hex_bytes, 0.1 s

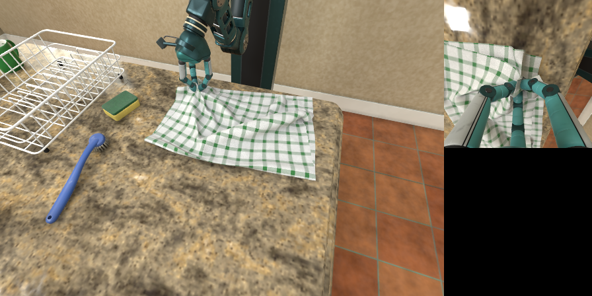R -96 443 590, -4 100 -8, 70 8 71, 5, tips 0 -8 153, 11 6 152, -10 6 153. Camera 498, -3 79 61, 100 4 0

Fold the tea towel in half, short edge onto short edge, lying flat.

81C8348557A98167E4C00800800800800800800800800800
